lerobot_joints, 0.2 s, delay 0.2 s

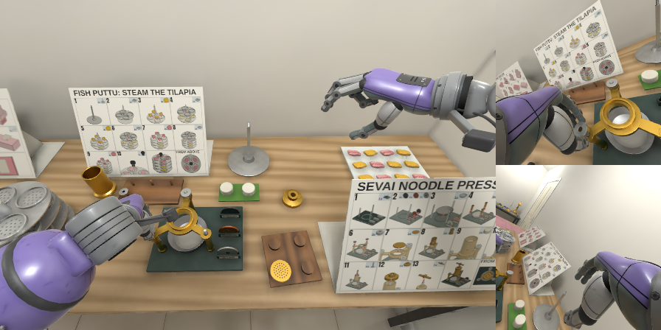R joints 33 59 -10 119 90 -52 -18, 449 -183 362, 32 38 -87, 56 66 50, 60, tips 15 10 124, 24 85 125, 7 85 125, -10 40 66. L joints 14 47 -32 137 6 -99 76, 334 233 142, 0 0 -100, -87 -50 0, 20, tips 15 -26 124, 24 -62 125, 6 -60 125, -10 -43 56. Torso joints 526. Base. Head 0 48. Camera 99 0 620, 67 0 -74, 0 -100 0
{"right_j1.pos": 33.0, "right_j2.pos": 59.4, "right_j3.pos": -9.6, "right_j4.pos": 119.4, "right_j5.pos": 90.2, "right_j6.pos": -51.6, "right_j7.pos": -18.5, "right_grip.pos": 62, "right_thumb_x.pos": 15.1, "right_thumb_y.pos": 9.7, "right_thumb_z.pos": 124.4, "right_index_x.pos": 23.9, "right_index_y.pos": 84.6, "right_index_z.pos": 125.5, "right_middle_x.pos": 6.5, "right_middle_y.pos": 84.6, "right_middle_z.pos": 125.4, "right_ring_x.pos": -10.0, "right_ring_y.pos": 40.0, "right_ring_z.pos": 66.0, "left_j1.pos": 14.2, "left_j2.pos": 47.3, "left_j3.pos": -31.8, "left_j4.pos": 137.4, "left_j5.pos": 5.6, "left_j6.pos": -99.3, "left_j7.pos": 75.8, "left_grip.pos": 21, "left_thumb_x.pos": 14.5, "left_thumb_y.pos": -25.8, "left_thumb_z.pos": 124.4, "left_index_x.pos": 24.1, "left_index_y.pos": -61.8, "left_index_z.pos": 125.4, "left_middle_x.pos": 5.7, "left_middle_y.pos": -59.7, "left_middle_z.pos": 125.3, "left_ring_x.pos": -10.1, "left_ring_y.pos": -42.5, "left_ring_z.pos": 56.4, "t1.pos": 526.0, "forward.pos": 0.0, "left.pos": 0.0, "turn_left.pos": 0.0, "pan.pos": 0.0, "tilt.pos": 48.0}

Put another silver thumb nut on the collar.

{"right_j1.pos": 33.0, "right_j2.pos": 59.4, "right_j3.pos": -9.6, "right_j4.pos": 119.4, "right_j5.pos": 90.2, "right_j6.pos": -51.6, "right_j7.pos": -18.5, "right_grip.pos": 62, "right_thumb_x.pos": 15.0, "right_thumb_y.pos": 9.7, "right_thumb_z.pos": 124.4, "right_index_x.pos": 23.9, "right_index_y.pos": 84.8, "right_index_z.pos": 125.5, "right_middle_x.pos": 6.6, "right_middle_y.pos": 84.7, "right_middle_z.pos": 125.4, "right_ring_x.pos": -10.0, "right_ring_y.pos": 40.3, "right_ring_z.pos": 65.7, "left_j1.pos": 13.2, "left_j2.pos": 47.3, "left_j3.pos": -32.3, "left_j4.pos": 135.7, "left_j5.pos": 4.5, "left_j6.pos": -97.0, "left_j7.pos": 76.2, "left_grip.pos": 6, "left_thumb_x.pos": 16.6, "left_thumb_y.pos": -41.0, "left_thumb_z.pos": 120.4, "left_index_x.pos": 22.9, "left_index_y.pos": -53.6, "left_index_z.pos": 123.1, "left_middle_x.pos": 5.5, "left_middle_y.pos": -52.6, "left_middle_z.pos": 122.4, "left_ring_x.pos": -10.1, "left_ring_y.pos": -42.6, "left_ring_z.pos": 56.4, "t1.pos": 526.0, "forward.pos": 0.1, "left.pos": 0.0, "turn_left.pos": 0.0, "pan.pos": 0.0, "tilt.pos": 48.0}
